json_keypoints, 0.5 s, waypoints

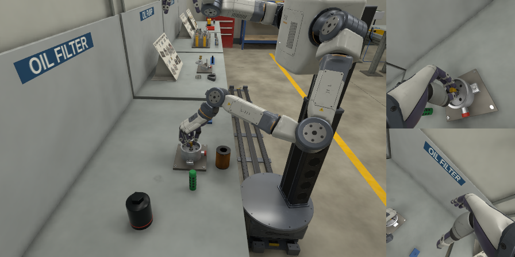R 557 6 534, 0 0 -100, 100 0 0, 96, tips 15 -12 123, 21 106 124, 4 106 125, -13 107 122, -28 104 102. L 547 204 78, -2 2 -100, -100 0 2, 7, tips 16 -34 125, 24 -56 125, 6 -56 125, -10 -43 56, -22 -42 51. Base. Camera 599 944 618, -7 -84 -54, -100 9 -1
{"right": {"points": [556.7, 6.3, 653.7, 498.6, 6.3, 533.7, 614.6, 6.3, 533.7], "thumb": [15.0, -11.9, 123.1], "index": [21.1, 105.6, 124.2], "middle": [4.0, 106.2, 125.3], "ring": [-12.5, 106.7, 121.6], "little": [-28.1, 104.4, 102.2]}, "left": {"points": [549.6, 201.9, 197.6, 533.4, 204.3, 78.0, 560.7, 204.3, 77.4], "thumb": [15.5, -33.5, 124.5], "index": [23.7, -55.9, 125.0], "middle": [6.3, -55.6, 125.0], "ring": [-9.8, -43.1, 56.4], "little": [-22.1, -42.0, 51.2]}, "base": [0.0, 0.0, 0.000]}

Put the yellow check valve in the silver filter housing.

{"right": {"points": [556.6, 6.2, 653.7, 498.6, 6.2, 533.7, 614.6, 6.2, 533.7]}, "left": {"points": [549.3, 202.1, 187.1, 536.8, 204.4, 67.4, 556.8, 204.4, 67.0], "thumb": [15.0, -37.5, 123.5], "index": [23.7, -54.4, 124.4], "middle": [6.3, -53.1, 124.0], "ring": [-9.8, -42.9, 56.4], "little": [-21.8, -42.1, 51.2]}, "base": [0.0, -0.2, 0.000]}
